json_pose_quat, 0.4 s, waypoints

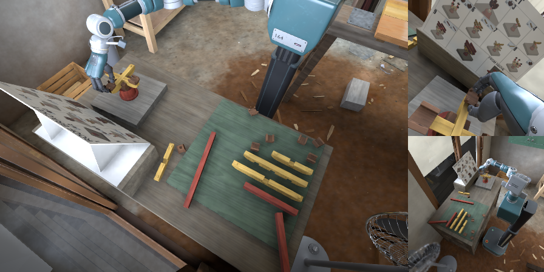R 607 -503 1011, -1 3 -100, 99 17 -1, 30, tips 15 24 124, 24 68 125, 6 68 125, -10 42 56, -22 41 51. Base. Camera 862 174 1707, -38 -28 -88, -59 81 0
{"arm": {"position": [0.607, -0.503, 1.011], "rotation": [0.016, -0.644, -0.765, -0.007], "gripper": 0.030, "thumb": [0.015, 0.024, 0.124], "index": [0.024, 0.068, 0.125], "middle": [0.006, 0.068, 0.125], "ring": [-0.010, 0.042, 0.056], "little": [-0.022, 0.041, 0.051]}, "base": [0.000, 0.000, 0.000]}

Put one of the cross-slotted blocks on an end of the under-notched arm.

{"arm": {"position": [0.608, -0.502, 1.011], "gripper": 0.034, "thumb": [0.015, 0.022, 0.124], "index": [0.024, 0.071, 0.125], "middle": [0.007, 0.071, 0.125], "little": [-0.021, 0.041, 0.052]}}
